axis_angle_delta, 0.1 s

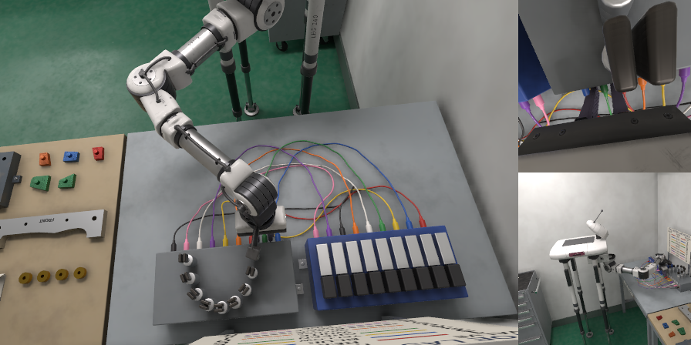R 804 56 61, 17 4 -98, 18 -98 0, 22. Base. Camera 945 106 824, -38 -10 -92, -10 99 -6

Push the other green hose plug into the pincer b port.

position: -2.2 -0.4 3.8; gripper: 6.2
base: 0.0 0.0 0.0
